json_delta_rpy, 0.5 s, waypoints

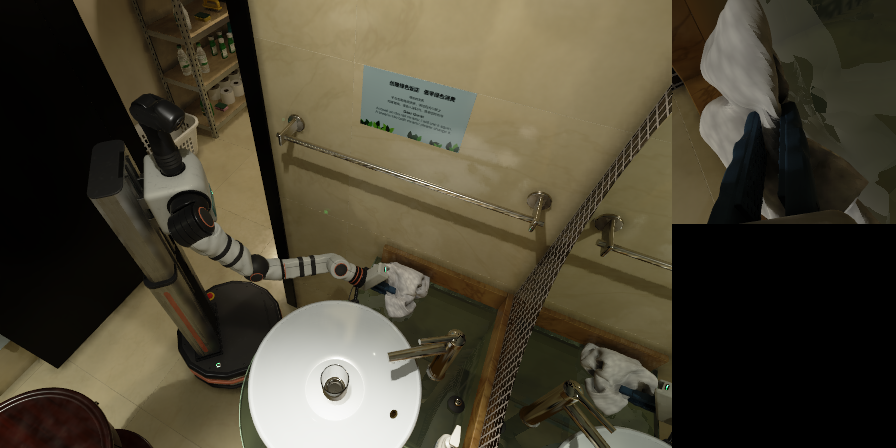R 613 -343 24, 75 -39 -54, -47 25 -84, 15. Camera 239 -904 1180, 20 60 -77, 95 -31 0

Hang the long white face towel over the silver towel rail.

{"arm": {"position": {"x": 9.5, "y": 20.3, "z": 57.8}, "rotation": {"roll": -0.8, "pitch": -0.7, "yaw": -7.5}, "grip": 0.00}}
